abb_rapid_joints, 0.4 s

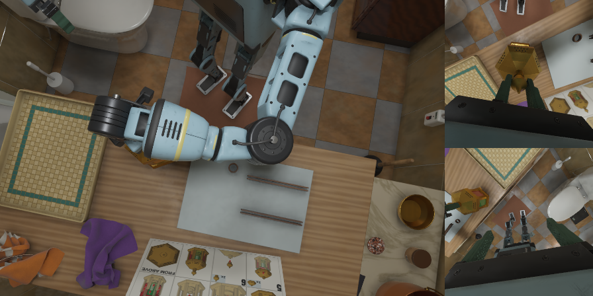R joints 117 26 -73 88 -71 115 -110, 414 -123 429, 0 0 -100, 0 -100 0, 110. L joints 97 29 -78 89 -90 102 54, 484 146 241, 0 0 -100, 9 100 0, 29. Torso joints 519. Base. Camera 431 386 1028, -9 -8 -99, -68 73 0
T_ROB_R: MoveAbsJ [117.2,25.6,-73.2,88.2,-70.6,115.1,-110.3], vmax, fine, tool0;
T_ROB_R: g_MoveTo 110.0;
T_ROB_L: MoveAbsJ [96.6,29.3,-77.8,89.0,-90.3,102.2,54.5], vmax, fine, tool0;
T_ROB_L: g_MoveTo 29.2;
Set_torso [519.4];
Set_base [0.0,0.0,0.0];

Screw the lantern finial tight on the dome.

T_ROB_L: MoveAbsJ [96.5,29.3,-77.7,89.1,-90.5,102.3,17.7], vmax, fine, tool0;
T_ROB_L: g_MoveTo 28.3;
Set_base [0.0,0.1,0.0];
